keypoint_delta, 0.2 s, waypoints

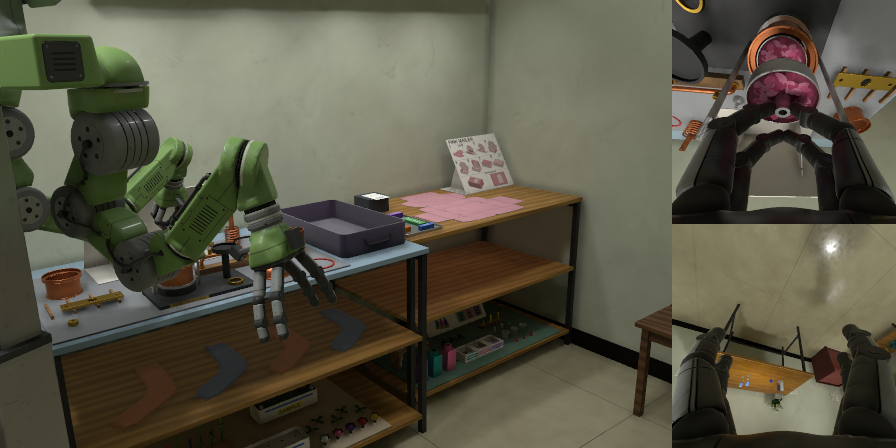R -73 386 879, 30 94 -16, 47 0 88, 126, tips 18 -74 147, 18 74 147, -18 74 147, -18 -74 147. L -519 457 1716, -27 91 33, -78 0 -63, 12, tips 19 12 146, 18 -16 146, -18 -5 145, -18 5 145. Base. Camera 1454, -1 26 96, 100 4 0

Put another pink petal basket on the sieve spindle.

R499500502502498498500500500t500500500i500500500m500500500r500500500 L500509501509501506491500491t500489495i500516494m500513493r500487493 B500500500
